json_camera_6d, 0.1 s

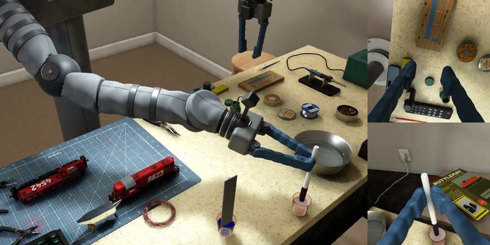R 258 78 743, 89 41 -21, -42 53 -74, 8. L 216 -236 1174, 0 81 58, 66 44 -61, 43. Camera 648, 0 -81 -58
{"right": {"position": [0.258, 0.078, 0.743], "rotation": [0.196, -0.743, -0.640, -0.417, 0.528, -0.740], "gripper": 0.008}, "left": {"position": [0.216, -0.236, 1.174], "rotation": [0.751, -0.384, 0.536, 0.660, 0.438, -0.611], "gripper": 0.043}}

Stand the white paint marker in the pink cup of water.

{"right": {"position": [0.258, 0.084, 0.747], "rotation": [0.195, -0.743, -0.640, -0.417, 0.527, -0.740], "gripper": 0.006}, "left": {"position": [0.216, -0.236, 1.174], "rotation": [0.751, -0.384, 0.537, 0.660, 0.438, -0.610], "gripper": 0.043}}
